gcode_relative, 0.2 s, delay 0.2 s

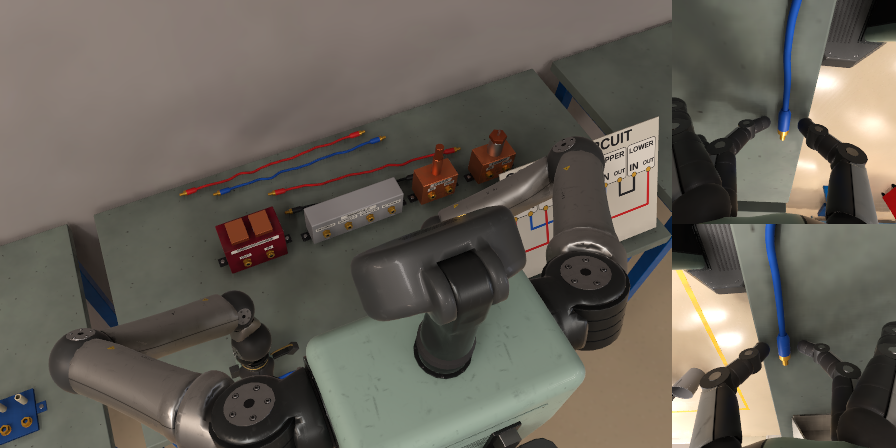R 341 -212 20, 0 -9 -100, 100 1 0, 32, tips 0 -26 145, 23 103 129, 0 24 147, -23 103 129. L 338 235 23, 0 9 -100, -100 -1 0, 32, tips 0 26 145, 23 -102 129, 0 -24 147, -23 -97 134. Base. Camera -165 195 1372, 52 -17 -84, -37 -93 -4

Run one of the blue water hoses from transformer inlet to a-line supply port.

T1 G91 G1 X0.0 Y0.2 Z-0.6 A0.0 B0.0 C0.0 S32.3
T2 G91 G1 X-0.1 Y0.2 Z-1.4 A0.0 B0.0 C0.0 S31.3
T2 M100 (ring) 0.0 0.5 1.4
